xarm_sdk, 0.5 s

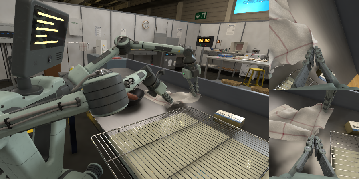R 552 372 966, 52 55 -65, 72 -69 0, 3. L 693 473 987, 32 16 -93, 85 38 36, 2. Camera 510 -400 1268, -18 93 -32, 98 20 5
right.set_servo_cartesian([552.4, 371.6, 965.5, -179.9, -49.3, 46.3])
right.set_gripper_position(19)
left.set_servo_cartesian([692.6, 472.8, 987.5, 159.0, -0.9, 114.1])
left.set_gripper_position(17)

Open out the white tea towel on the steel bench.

right.set_servo_cartesian([572.3, 381.3, 962.6, -179.4, -49.9, 47.1])
right.set_gripper_position(36)
left.set_servo_cartesian([733.2, 538.0, 973.7, 141.1, 3.6, 135.2])
left.set_gripper_position(0)
